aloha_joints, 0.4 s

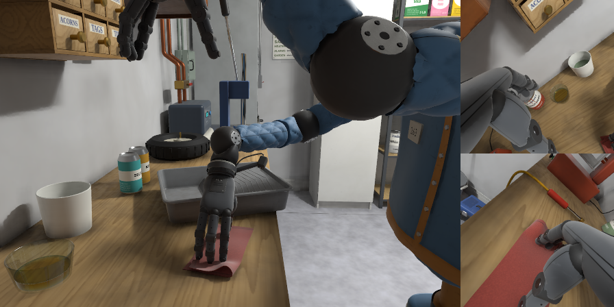R joints 60 15 -66 74 78 -61 -40, 526 13 15, 4 2 -100, 9 100 2, 96, tips 17 -18 120, 29 104 124, 6 111 124, -18 107 121. L joints 88 15 -38 86 41 -116 39, 581 138 394, 0 0 -100, -100 0 0, 96, tips 17 13 122, 29 -106 123, 6 -107 125, -18 -107 121. Torso joints 425. Camera 460 645 365, 7 -97 -24, -100 -7 -1
[1.538, 0.260, -0.661, 1.499, 0.715, -2.018, 0.688, 1.00, 0.017, 0.013, 0.122, 0.029, -0.106, 0.123, 0.006, -0.107, 0.125, -0.018, -0.107, 0.121, 1.053, 0.270, -1.152, 1.287, 1.360, -1.065, -0.704, 1.00, 0.017, -0.018, 0.120, 0.029, 0.104, 0.124, 0.006, 0.111, 0.124, -0.018, 0.107, 0.121, 0.425]

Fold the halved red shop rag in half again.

[1.539, 0.260, -0.661, 1.498, 0.715, -2.018, 0.687, 1.00, 0.017, 0.013, 0.122, 0.029, -0.106, 0.123, 0.006, -0.107, 0.125, -0.018, -0.107, 0.121, 0.989, 0.331, -1.181, 1.523, 0.981, -1.003, -0.080, 1.00, 0.018, -0.013, 0.122, 0.029, 0.107, 0.123, 0.006, 0.108, 0.125, -0.018, 0.107, 0.121, 0.425]
